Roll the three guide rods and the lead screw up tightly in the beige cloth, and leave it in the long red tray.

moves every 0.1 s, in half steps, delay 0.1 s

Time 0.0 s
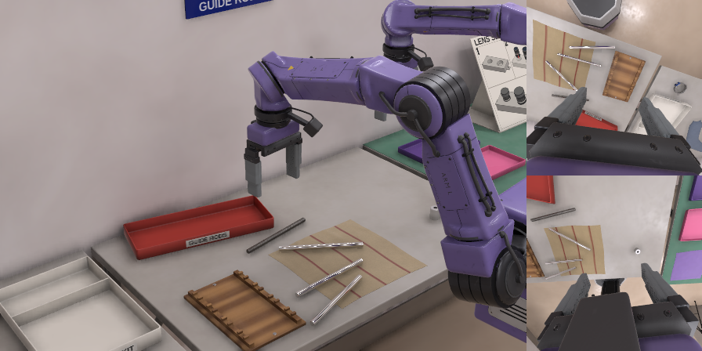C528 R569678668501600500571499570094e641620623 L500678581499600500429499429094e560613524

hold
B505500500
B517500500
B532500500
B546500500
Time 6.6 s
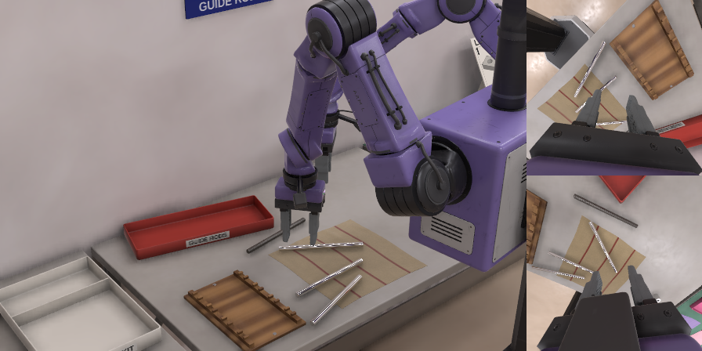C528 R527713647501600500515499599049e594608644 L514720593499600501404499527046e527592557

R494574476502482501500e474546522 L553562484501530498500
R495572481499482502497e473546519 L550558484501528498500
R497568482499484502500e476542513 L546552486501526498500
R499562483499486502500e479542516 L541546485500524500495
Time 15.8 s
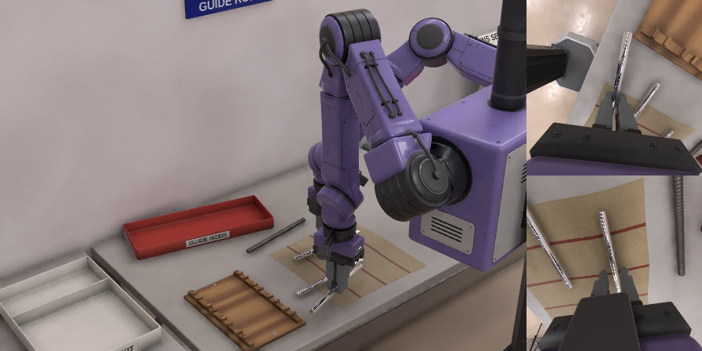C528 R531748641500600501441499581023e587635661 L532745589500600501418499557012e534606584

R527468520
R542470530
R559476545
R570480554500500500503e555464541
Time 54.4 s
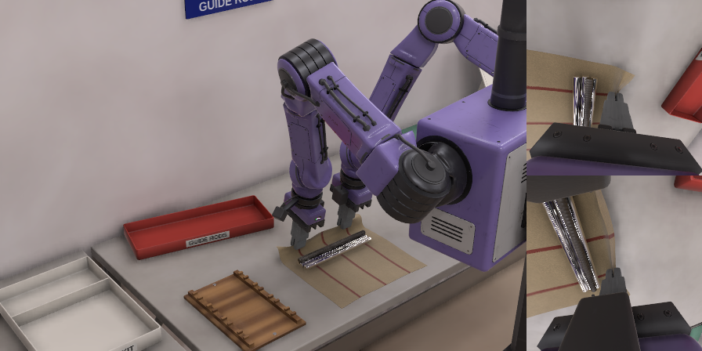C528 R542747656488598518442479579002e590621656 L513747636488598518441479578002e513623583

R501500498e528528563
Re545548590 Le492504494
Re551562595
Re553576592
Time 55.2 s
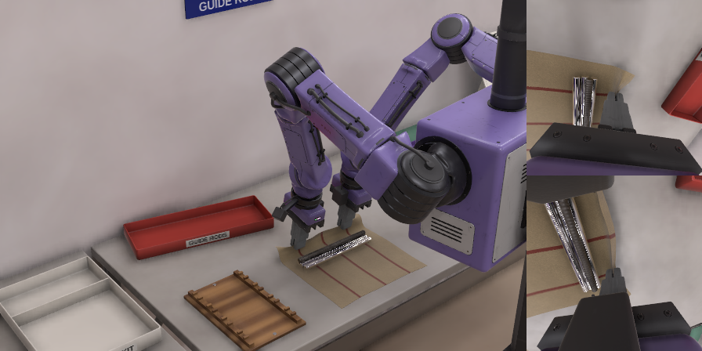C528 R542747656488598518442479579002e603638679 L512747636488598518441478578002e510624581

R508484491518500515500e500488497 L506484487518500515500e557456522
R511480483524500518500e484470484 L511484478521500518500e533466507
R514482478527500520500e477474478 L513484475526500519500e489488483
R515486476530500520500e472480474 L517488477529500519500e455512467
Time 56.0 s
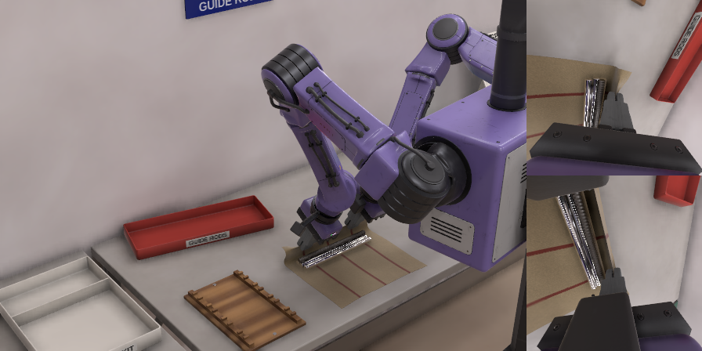C528 R546743650467583545451444567002e598638675 L517743629467583544450445567002e507623577

R515506479527502520500 L515504482529500522500
R515510482526502519500 L511508483527500518500
R510510485524500518500 L509510486524500518500
R509510489521500515500e464532465 L508510491523500517500
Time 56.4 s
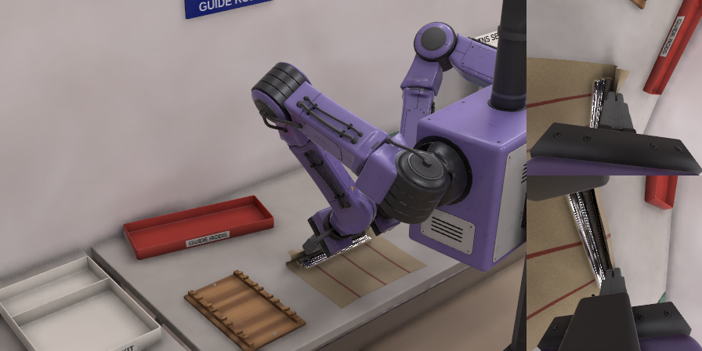C528 R548745647460572556458431558002e592640669 L519744626460572556457431558002e504630578

R504506493518500513500e474526475 L508508494518500513500
Re484516484
R501500498 L501500498505500504500
hold
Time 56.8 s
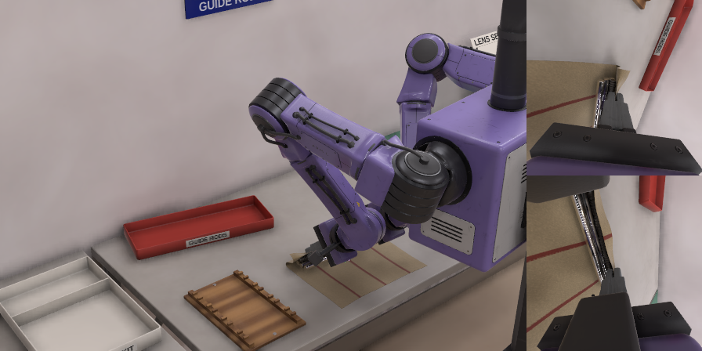C528 R549746646455564563462423551002e586644663 L520745625455564562462423551002e503639580

hold
L501500498
hold
R500500500500500500506 L500500500500500500506
R499498502 L500498500
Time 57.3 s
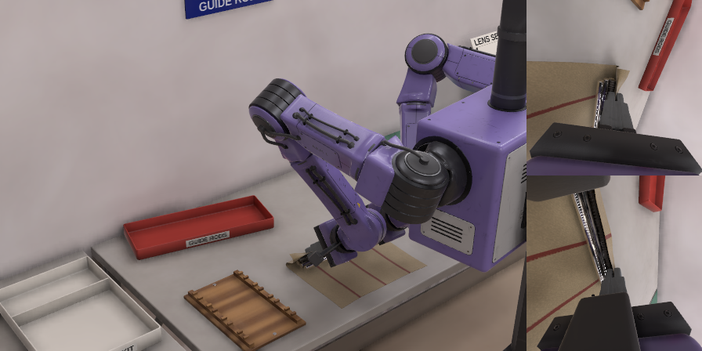C528 R549746646455564563462423551002e586644663 L520745625454563562462423551002e503639580

R497496503500500500504 L499496502500500500505
R496494505 L497494503
R497494503500500500505 L499494504500500500505
R497494503 L499494504
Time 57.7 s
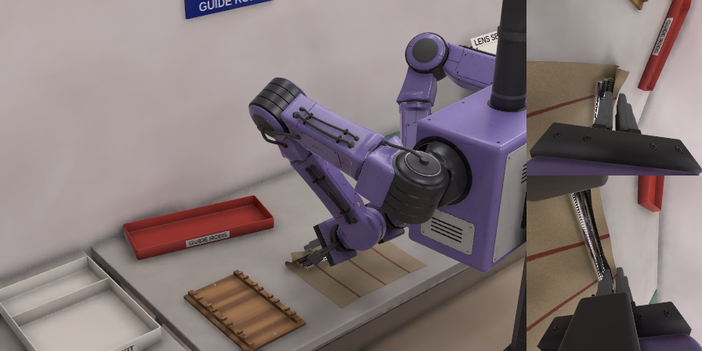C528 R549745646455564563462423551016e587644663 L520744625454563562462423551017e503638580

R497494503500500500505 L497494503500500500505
R496494505 L496494505
R496494505500500500504 L496494505500500500504
R499494504 L496494505
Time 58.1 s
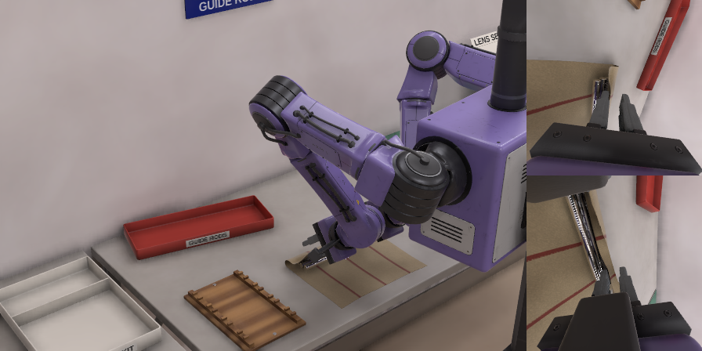C528 R548744647455564563462423551024e587643664 L519743626454564562462423551026e503637580

R499496504
hold
hold
R500500500
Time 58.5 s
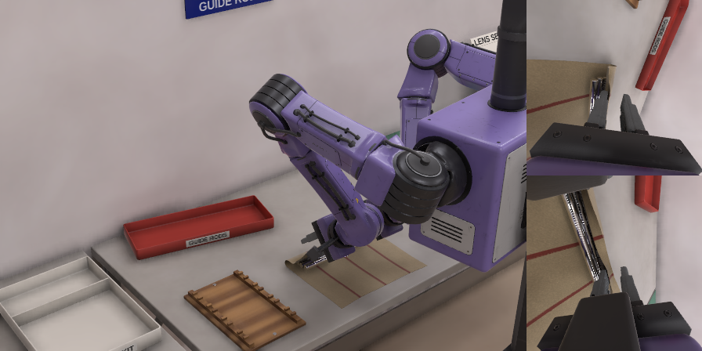C528 R548743647455564563462423551024e588642664 L519743627454564562462423551026e503636580

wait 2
R500498500488500493505 L500500500488500493505
R502496501477500483510 L499498502477500483510
R500496503470500477500 L497494503470500477500
R500498503467500474506 L499494502467500474505
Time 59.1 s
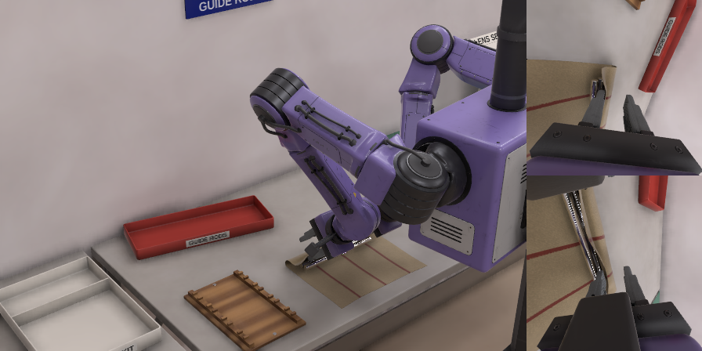C528 R548743648460573556457431559034e592639668 L519743627459572556457431558036e504630578

R499498502465500476500 L499496502467500474500
R496498502465500476505e552490547 L499500502467500474505
R497500503465500476500 L500502503467500474500
R497504503465500476504 L502504501464500475505
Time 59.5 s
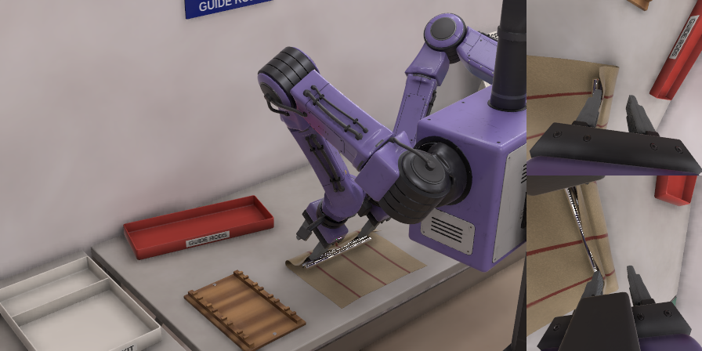C528 R548743648472587540449451570045e600637676 L518743627471587540448451570046e509620577

R499506502467500477500 L502504501467500474500
R499506502470498477505 L502504501468500476505e589462544
R499506502471500478500 L498504506474500478500e548486527
R500508500470500477500 L498506509474500478500
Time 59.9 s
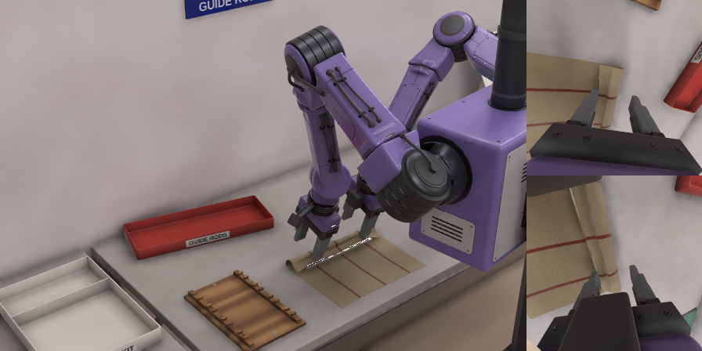C528 R548744648483595525444470577054e604637679 L518744627482596523443471577056e519615582

R498510499467500477505 L500510506470500477505
R496514499467500474500 L501516498465500473500
R494516498473500480500 L502518494470500477500
R498516499483500489500 L502518494482500485500
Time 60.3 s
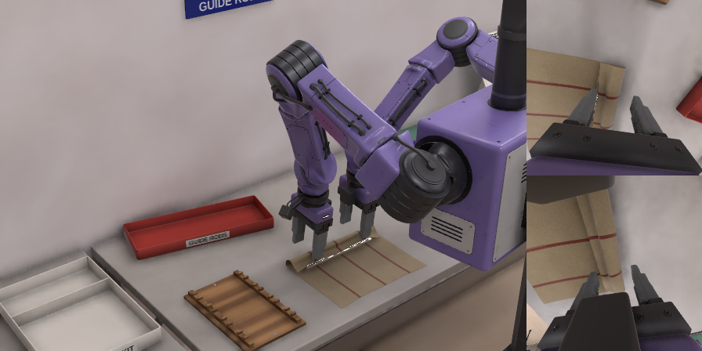C528 R547746648498600504441495581059e607643682 L518746628497600504440495580061e508624578

R505516497 L505516494
R508512494e500518503 L506512492
R509508489500500500500e503508503 L507508488
R509504486 L510504485
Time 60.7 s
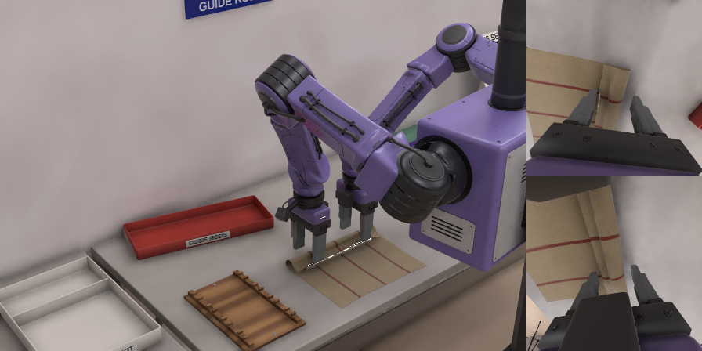C528 R548748648500600501441499581059e607645683 L519748627500600501440499580061e506626578

R511500483 L510498485
R511494483 L511492483
R514488483 L513490482
R514486483 L513488482
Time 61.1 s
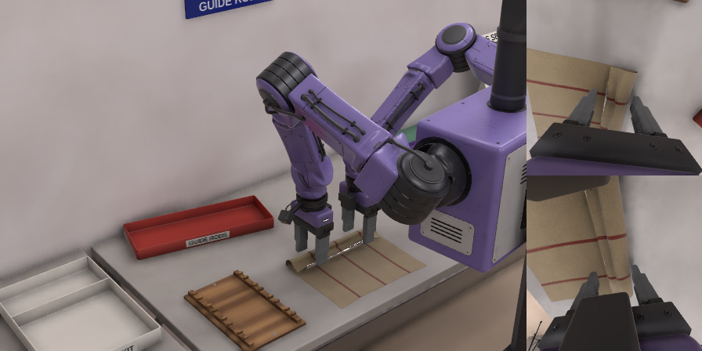C528 R549748645500600501441499581059e607645683 L520748625500600501440499580061e507625578

R514488483 L514490483
R515494482 L515494482
R517498480 L515498479
R517502477 L515500479
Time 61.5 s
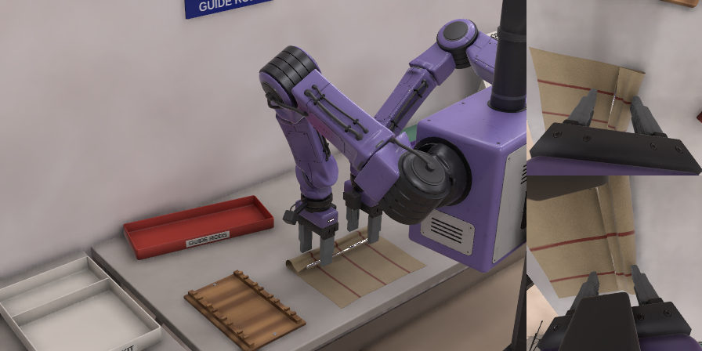C528 R552746642500600501441499581059e608643683 L523746622500600501440499580061e508622577

R517504477e497504500 L515502479
R515506479 L515504479
R515508479 L514508480
R514512480 L514512480
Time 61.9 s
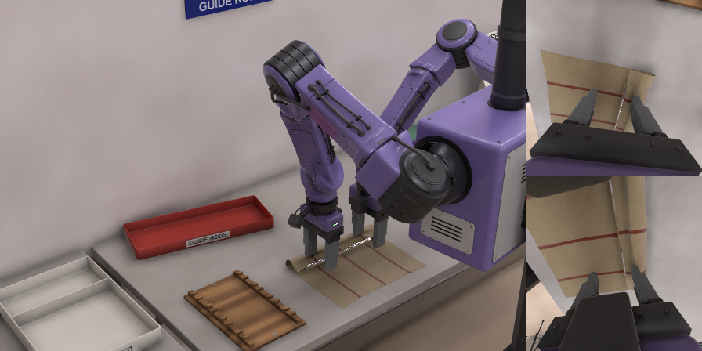C528 R555747638500600501441499581059e607643682 L525747618500600501440499580061e510620578

R514514480 L514514480
R511514483 L513514482
R510514485 L513514485
R510516488 L510514488
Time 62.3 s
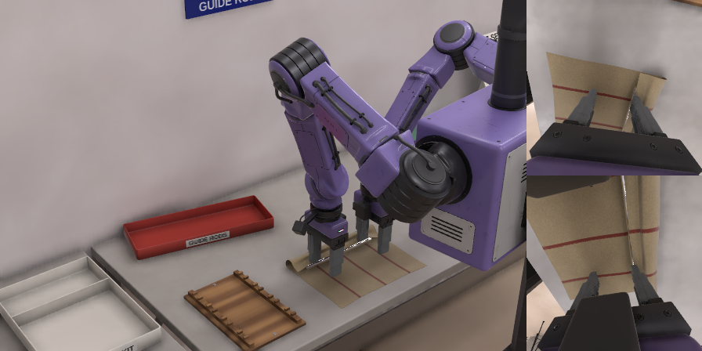C528 R557749635500600501441499581059e606643682 L527749615500600501440499580061e512619580

R508514491 L506512492
L502508494
hold
hold
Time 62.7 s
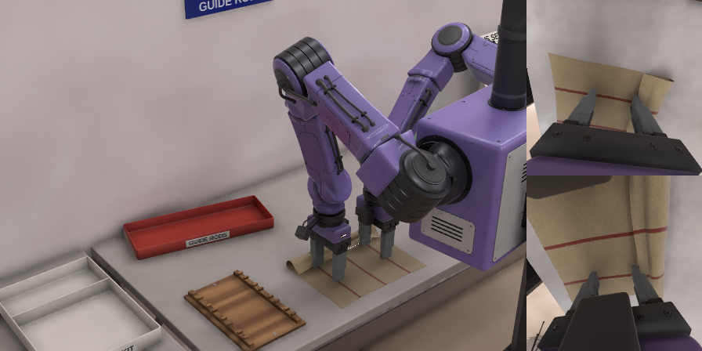C528 R558751634500600501441499581059e604644681 L529751613500600501440499580060e514620582

hold
R504498495500500500503 L505500497500500500497
R511498491500500500493 L511500491500500500493
R517498480 L515498482
R522498474500500500490 L519496474500500500494
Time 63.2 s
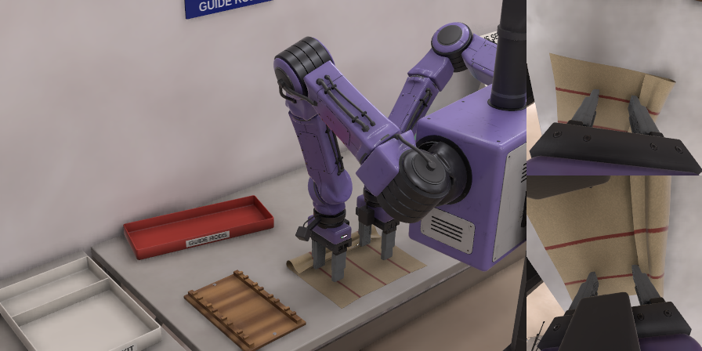C528 R559751633500600501441499581052e604644681 L529751612500600501440499580054e515619583

R526496467e494498495 L526496467
R528496464500500500493e494498495 L531496463500500500493
R532496459e489498491 L532498462
R534498460e489496491 L529498462e557480522
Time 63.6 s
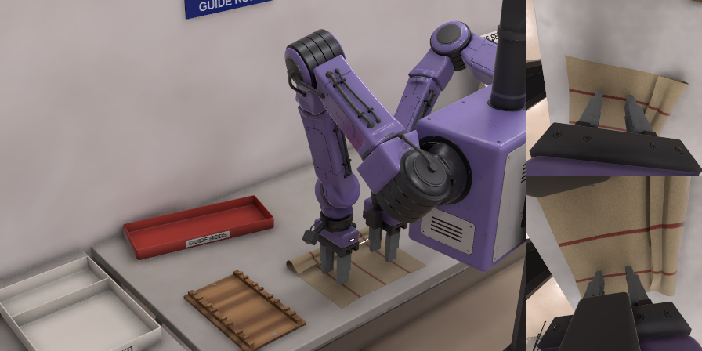C528 R563750627500600501441499581040e603643680 L534750607500600501440499580041e523615585

R524498471 L520498470e526490509
L511500483e485502493
Le450512476
R498500499500500500494 L500502500500500500495e432520469
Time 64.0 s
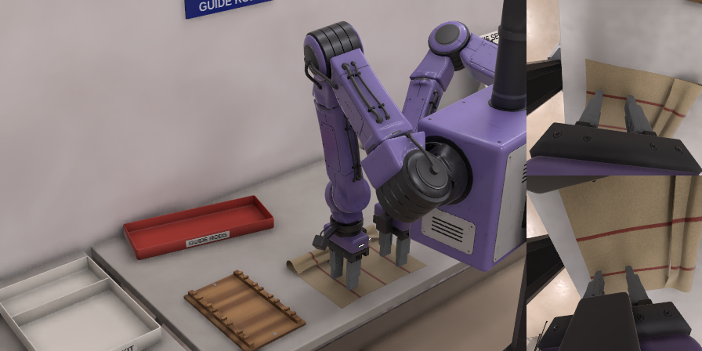C528 R567750623500600501441499581040e602643679 L537750603500600501440499580041e526614586

R505500491 L505500491e450516476
R517502480500500500492 L518500479500500500495e470510485
R526504469 L526502469e490506497
R528506466500500500497 L528504466
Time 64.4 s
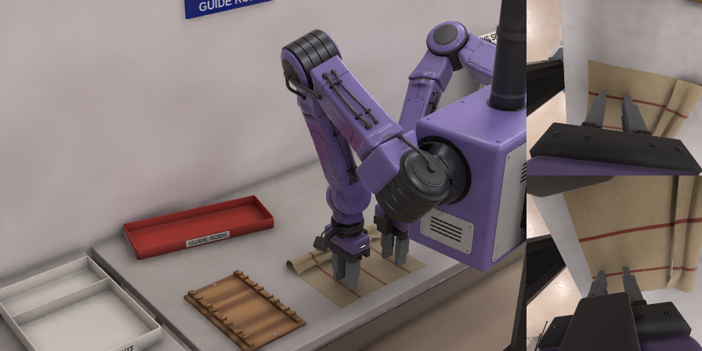C528 R568750621500600501441499581031e601643678 L538750601500600501440499580030e517617582

R522506471 L523506472
R515508479 L518508479
R509510486 L512510486
R506510492 L505510494500500500503
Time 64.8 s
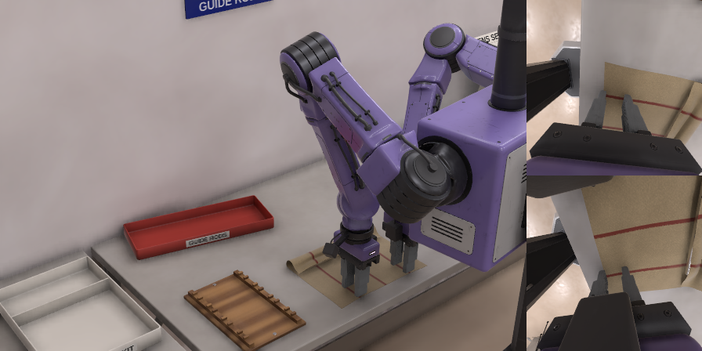C528 R572751616500600502441499581028e598644676 L542751596500600501440499580030e516618583

R503508497 L501510498
R500508500 L500510500500500500496
L498508499
R499504502500500500497 L498504499500500500497
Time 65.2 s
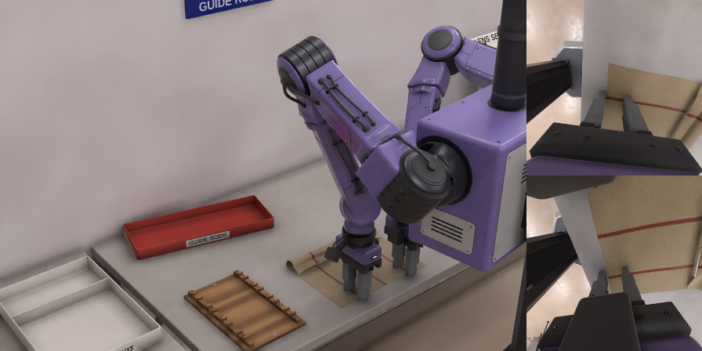C528 R572753616500600501441499581028e598645676 L543753596500600501440499580028e516620583

L497504500
R497502503500500500497 L496504502500500500497
hold
R496502505498500499497 L496504505500500500497
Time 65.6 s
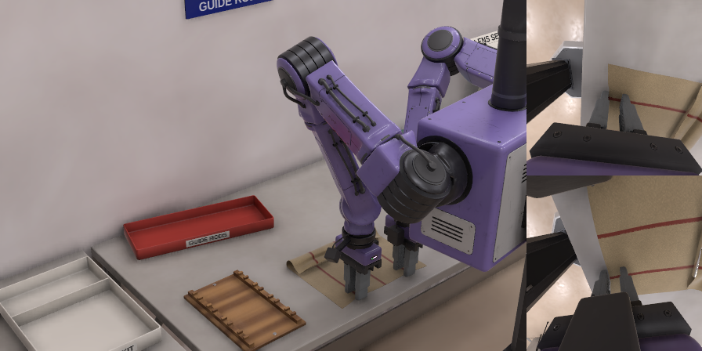C528 R572753616500600502441499581022e598645676 L543753596500600501440499580022e515620583

R496502505 L496504505
R496502505500500500497 L496504505500500500496
R496502505500500500500 L495504506
R496502505500500500497 L496504505500500500497
